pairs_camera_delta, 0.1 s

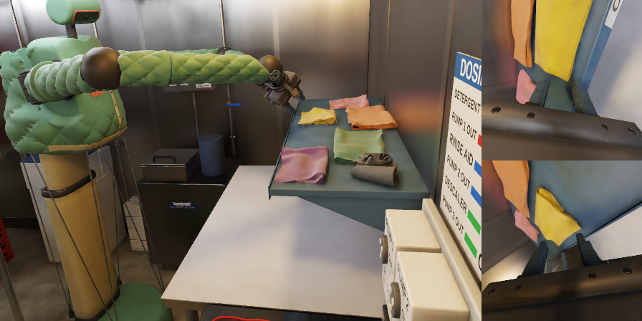R 202 -203 1404, 54 42 73, -54 84 -8, 50. L 224 -226 1587, 78 63 2, -57 70 43, 39. Base. Camera 1646, -8 -94 -34

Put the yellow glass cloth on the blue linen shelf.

R: position x=+0 y=+0 z=+0 rotation rx=-0.1 ry=+0.0 rz=+0.0 | L: position x=-7 y=-13 z=-2 rotation rx=+0.0 ry=-0.2 rz=+0.1 grip=+7
